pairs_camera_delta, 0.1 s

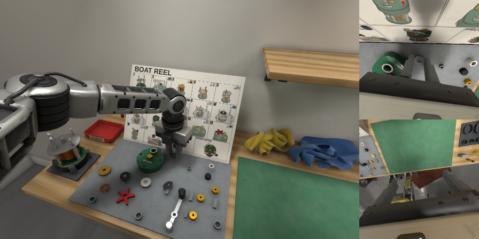R 396 4 198, 0 81 58, 97 13 -18, 110. L -19 118 611, 0 81 58, 87 29 -40, 25. Base. Head 13 36. Camera 480, 0 -81 -58

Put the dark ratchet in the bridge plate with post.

R: position x=+0 y=+0 z=-1 | L: position x=-2 y=-35 z=-26 rotation rx=-0.2 ry=-0.1 rz=+0.0 grip=-6 | base forward=+0 left=+0 turn_left=+0.0
